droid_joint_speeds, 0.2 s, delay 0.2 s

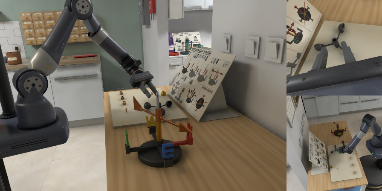R joints -13 46 88 -63 62 126, 562 -67 87, 24 -75 -61, -96 -29 -1, 36. Torso joints 508. Base. Camera 133 -980 399, 37 88 -30, 91 -40 -5

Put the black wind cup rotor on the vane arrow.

[0.20, 0.20, -0.09, -0.15, -0.14, 0.06, 0.67, 0.000, 0.000, 0.000, 0.00]
